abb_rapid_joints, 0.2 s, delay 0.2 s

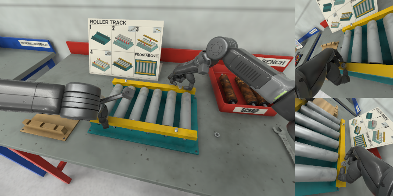R joints 91 17 -71 61 93 -68 -29, 635 -17 71, 0 1 -100, 37 93 0, 18, tips 17 24 107, 17 69 107, 6 44 74, -10 41 66, -21 39 59. L joints 117 57 -107 138 61 -96 112, 418 238 70, 0 0 -100, -85 -53 0, 17, tips 17 -24 107, 17 -69 107, 6 -43 74, -10 -41 66, -21 -39 60. Torso joints 188. Base. Camera 157 19 466, 69 16 -70, 20 -98 -3
T_ROB_R: MoveAbsJ [91.2,17.3,-71.0,61.0,92.7,-67.5,-28.9], vmax, fine, tool0;
T_ROB_R: g_MoveTo 17.5;
T_ROB_R: Set_thumb [17.3,23.9,106.6];
T_ROB_R: Set_index [17.0,69.1,107.2];
T_ROB_R: Set_middle [6.4,43.9,74.0];
T_ROB_R: Set_ring [-9.9,40.8,65.6];
T_ROB_R: Set_little [-21.5,39.3,59.4];
T_ROB_L: MoveAbsJ [117.0,56.5,-106.8,137.6,61.1,-95.7,112.1], vmax, fine, tool0;
T_ROB_L: g_MoveTo 17.0;
T_ROB_L: Set_thumb [17.0,-24.3,106.7];
T_ROB_L: Set_index [17.1,-69.1,107.4];
T_ROB_L: Set_middle [6.3,-43.4,73.9];
T_ROB_L: Set_ring [-9.8,-40.7,65.6];
T_ROB_L: Set_little [-21.4,-39.2,59.7];
Set_torso [188.0];
Set_base [0.0,0.0,0.0];

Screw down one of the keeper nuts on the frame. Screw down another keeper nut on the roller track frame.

T_ROB_R: MoveAbsJ [91.2,17.3,-71.0,61.0,92.6,-67.5,-28.8], vmax, fine, tool0;
T_ROB_R: g_MoveTo 8.5;
T_ROB_R: Set_thumb [17.3,29.9,106.7];
T_ROB_R: Set_index [18.2,61.7,108.1];
T_ROB_R: Set_middle [6.5,44.0,74.0];
T_ROB_R: Set_ring [-9.9,40.6,65.0];
T_ROB_R: Set_little [-21.2,39.6,59.3];
T_ROB_L: MoveAbsJ [117.0,56.5,-106.8,137.6,61.2,-95.7,112.0], vmax, fine, tool0;
T_ROB_L: g_MoveTo 8.2;
T_ROB_L: Set_thumb [17.0,-29.3,106.7];
T_ROB_L: Set_index [18.2,-60.6,108.3];
T_ROB_L: Set_middle [6.3,-43.4,73.7];
T_ROB_L: Set_ring [-9.8,-40.6,64.8];
T_ROB_L: Set_little [-21.2,-39.2,59.8];
Set_base [0.0,-0.1,0.0];
